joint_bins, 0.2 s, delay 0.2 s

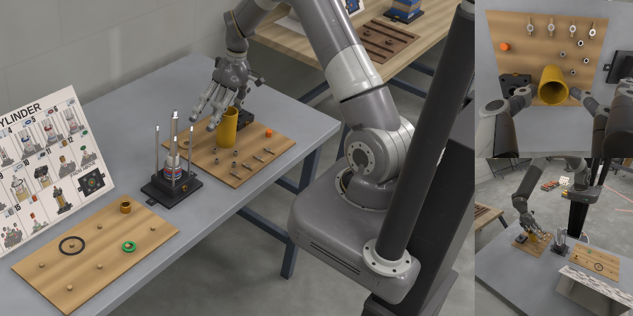R joints 14 46 -13 91 2 53 -139, 614 -230 121, 0 4 -100, 0 100 4, 60, tips 0 -43 176, 30 120 161, 0 41 178, -30 125 157. Torso joints 829. Base. Camera -253 967 1101, 44 -65 -62, -78 -62 10

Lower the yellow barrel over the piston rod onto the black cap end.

128 128 128 128 128 128 128 65 128 145 125 128 125 131 128 109 122 128 123 132 128 128 128 128
